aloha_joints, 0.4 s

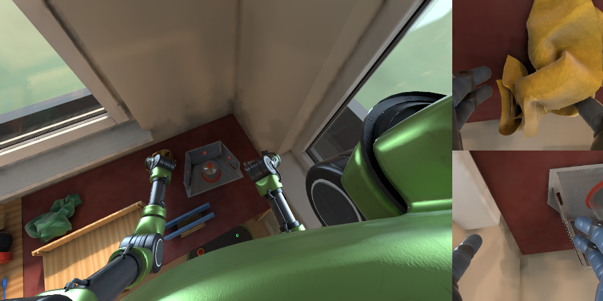R joints 0 -31 125 -42 -74 -75, 366 -294 171, 45 0 -89, 2 100 1, 104, tips 0 -61 145, 12 60 147, -12 60 147. L joints -18 9 66 -47 -54 -67, 598 114 31, 39 -19 -90, 44 90 0, 80, tips 0 49 146, 12 -48 147, -12 -48 147. Torso joints 741. Base. Camera 91 -25 967, 42 -18 -89, -38 -92 0
[-0.309, 0.158, 1.146, -0.818, -0.935, -1.170, 0.63, 0.000, 0.049, 0.146, 0.012, -0.048, 0.147, -0.012, -0.048, 0.147, 0.004, -0.533, 2.186, -0.735, -1.293, -1.304, 0.82, 0.000, -0.061, 0.145, 0.012, 0.060, 0.147, -0.012, 0.060, 0.147, 0.741, 0.000, 0.000, 0.000]

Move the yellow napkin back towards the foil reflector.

[-0.301, 0.078, 1.351, -0.756, -1.017, -1.282, 0.64, 0.000, 0.049, 0.145, 0.012, -0.048, 0.147, -0.012, -0.048, 0.147, 0.003, -0.534, 2.187, -0.736, -1.293, -1.303, 0.83, 0.000, -0.062, 0.145, 0.012, 0.061, 0.146, -0.012, 0.061, 0.147, 0.741, 0.000, 0.000, 0.000]
